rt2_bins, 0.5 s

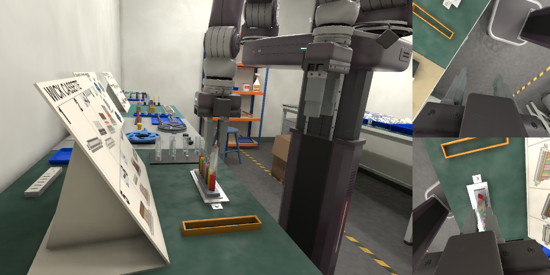R 404 35 127, 0 0 -100, 92 -39 0, 18. L 267 192 232, 0 0 -100, -100 -8 0, 50. Base. Camera 746 456 284, -58 -78 -24, -81 59 6

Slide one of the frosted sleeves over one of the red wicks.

0 127 128 124 128 128 128 215 128 128 128 128 128 128 119 128 128 128
